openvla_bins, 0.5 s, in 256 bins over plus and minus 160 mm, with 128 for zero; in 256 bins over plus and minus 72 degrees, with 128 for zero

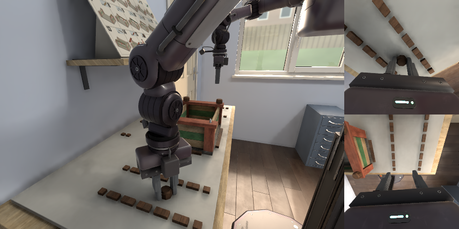R 239 -180 843, 3 94 34, 29 -34 90, 60. L -15 180 376, 3 94 34, 92 -16 36, 28. Camera 323, -3 -94 -34

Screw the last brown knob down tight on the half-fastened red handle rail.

128 128 128 128 128 128 139 129 119 126 128 125 126 0
